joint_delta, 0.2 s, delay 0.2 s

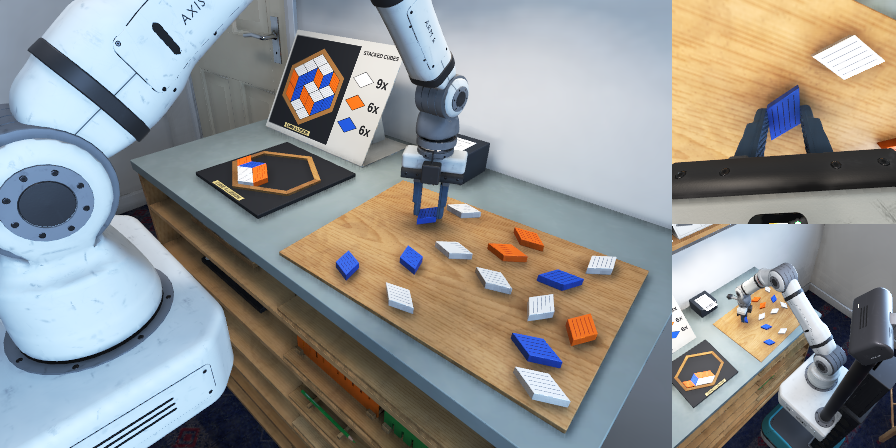R joints 2 49 94 0 37 -31, 638 -20 37, 0 0 -100, 49 -87 0, 33. Torso joints 530. Base. Camera 36 -431 466, 55 63 -54, 74 -67 -2

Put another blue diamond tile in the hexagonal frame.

R470447534500518556497 B500500500
